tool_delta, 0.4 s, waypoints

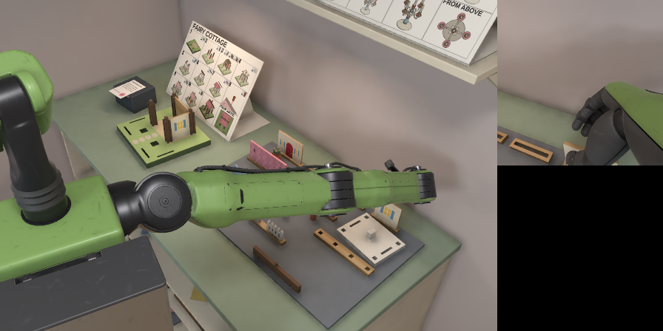R 391 922 983, -40 85 35, 72 5 70, 28, tips 15 25 124, 24 68 126, 6 68 125, -10 40 66. Base. Camera 1859, 1 64 77, 100 -1 0

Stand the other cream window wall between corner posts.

R487501522495498501501t500500500i500500500r500501500 B500500500
